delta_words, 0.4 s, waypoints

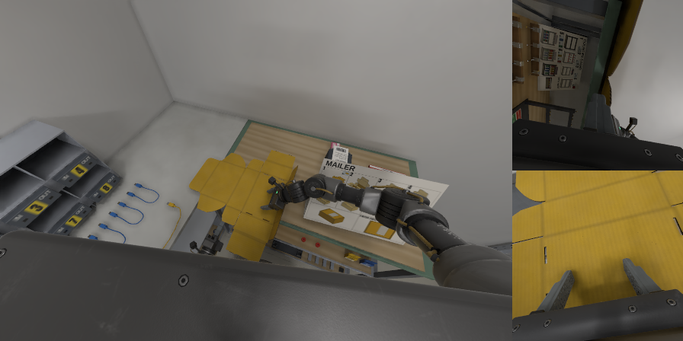R 50 760 345, -53 82 21, 37 0 93, 80. L -156 796 242, 38 -1 93, -1 -100 0, 0. Base. Head 7 56. Camera 787, 0 83 56, 100 0 0

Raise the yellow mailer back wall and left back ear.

R down 10 tipright 1 close 1 L right 4 down 1 away 12 tipaway 0 E500499
